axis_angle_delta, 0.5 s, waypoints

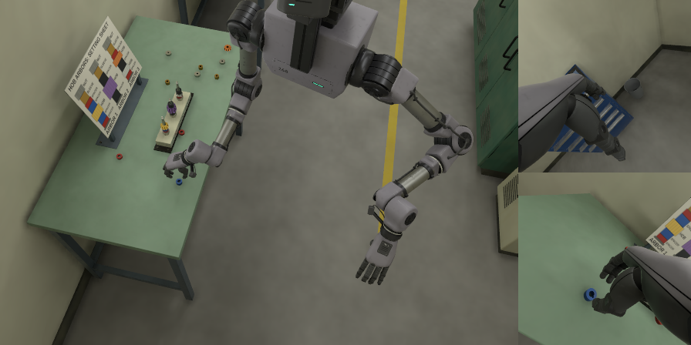R 341 -378 64, 0 0 -100, 33 -94 0, 39, tips 15 20 124, 23 74 125, 5 74 125, -11 40 66, -27 38 59. L 408 432 305, 0 0 -100, -100 0 0, 96, tips 15 12 123, 26 -105 124, 5 -106 125, -16 -106 122, -40 -102 103. Base. Camera 1000 301 1677, -45 -21 -87, -47 88 3

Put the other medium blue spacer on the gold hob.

right position: 0.2 0.1 -0.3; rotation: 0.37 -0.91 0.21 0.4; gripper: 4.0; thumb: 0.0 0.0 0.0; index: 0.0 0.0 0.0; middle: 0.0 0.0 0.0; ring: 0.0 0.0 0.0; little: 0.0 0.0 0.0
left position: 0.0 0.0 0.0; rotation: -0.96 0.25 -0.11 0.1
base: 0.0 -0.1 0.0
